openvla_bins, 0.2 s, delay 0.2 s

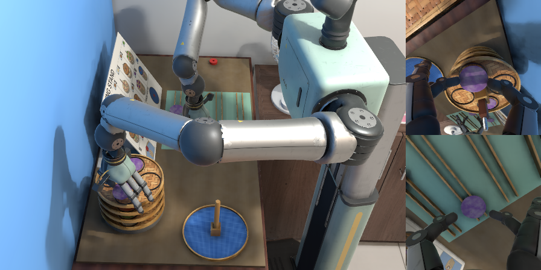R -22 -6 1820, 4 65 75, 83 40 -39, 56, tips 0 -38 135, 23 103 129, 0 36 137, -23 103 129. L -227 157 1449, 1 67 74, -84 -40 37, 46, tips 0 33 131, 23 -83 143, 0 -30 132, -23 -82 143. Camera 1332, 2 -71 -71

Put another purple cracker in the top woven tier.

128 128 128 128 128 128 113 128 128 128 128 128 128 128 128 128 128 128 128 128 130 131 128 128 128 63 128 128 128 128 128 128 128 128 128 128 128 128
